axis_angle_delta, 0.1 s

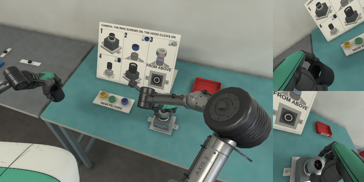R 529 -285 900, 0 0 -100, 63 -78 0, 31, tips 16 16 124, 14 79 125, 6 45 63, -10 43 56, -22 42 51. L 595 179 972, 0 0 -100, -99 17 0, 49, tips 15 -14 124, 24 -79 126, 6 -77 126, -10 -43 56, -22 -42 51. Camera 30 -218 1636, 64 5 -77, 1 -100 -6

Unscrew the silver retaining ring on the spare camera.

right position: 0.1 0.0 0.1; rotation: 0.02 -0.45 0.89 0.1; gripper: 3.6; thumb: -0.1 -0.5 0.0; index: 0.0 0.4 0.0; middle: 0.0 -0.1 0.6; ring: 0.0 0.0 0.3; little: 0.1 -0.1 0.3
left position: 0.0 0.0 0.0; gripper: 3.4; thumb: 0.4 -4.2 -1.3; index: -0.2 2.4 -0.5; middle: -0.1 2.0 -0.6; ring: 0.0 0.1 0.0; little: 0.0 0.0 0.0
